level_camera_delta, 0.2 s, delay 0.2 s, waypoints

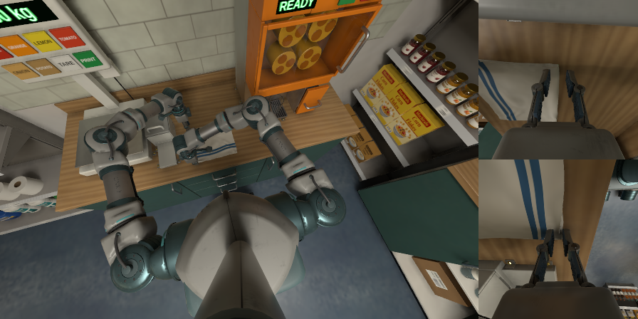R -230 791 295, -2 100 6, 26 6 -96, 15. L -286 762 491, 0 100 -1, -27 1 96, 29. Base. Head -16 69. Camera 808, 0 93 36, 100 0 0

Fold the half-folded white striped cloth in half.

R501502498499500499499 L498500500500502499500 B500500500
